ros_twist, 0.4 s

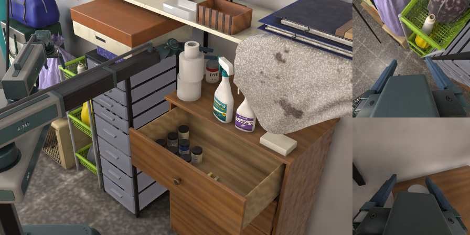R 864 533 355, 89 32 -32, 34 -94 0, 80. L 48 680 216, 0 42 -91, 100 0 0, 80. Camera 632 -1267 1279, 2 81 -58, 100 -3 0

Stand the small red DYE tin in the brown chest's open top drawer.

right_twist: {linear: {x: 0.010, y: -0.049, z: -0.063}, angular: {x: -0.08, y: 0.27, z: -0.20}}
right_gripper: {position: 0.080}
left_twist: {linear: {x: 0.000, y: 0.000, z: 0.000}, angular: {x: 0.00, y: 0.00, z: 0.00}}
left_gripper: {position: 0.080}
